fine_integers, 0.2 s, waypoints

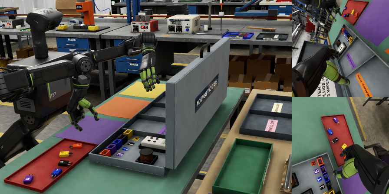R 425 -244 140, 39 24 -89, -70 -55 -46, 38, tips 15 11 125, 15 83 126, 6 44 74, -10 40 66, -21 39 59. L 525 130 183, 41 1 -91, -2 100 1, 90, tips 15 6 124, 21 -99 126, 4 -100 126, -13 -100 122, -28 -100 105. Base. Camera 1185 -1250 679, -42 84 -34, 90 44 -5
42530,-24374,13982,-24363,11982,-3474,3758,1528,1097,12474,1493,8341,12589,605,4368,7402,-983,4000,6600,-2132,3911,5918,52453,13017,18254,-236,27165,136,9037,1477,588,12416,2107,-9936,12558,445,-9961,12568,-1288,-9955,12157,-2828,-9951,10496,0,0,0

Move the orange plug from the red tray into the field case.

41986,-24098,13777,-23686,13618,-3318,3810,1526,1099,12471,1490,8303,12588,571,4344,7403,-1020,4016,6563,-2084,3908,5958,52468,13043,18251,-233,27166,146,9038,1486,520,12420,2099,-9849,12563,450,-9981,12567,-1281,-9917,12152,-2818,-9970,10508,1,-2,0
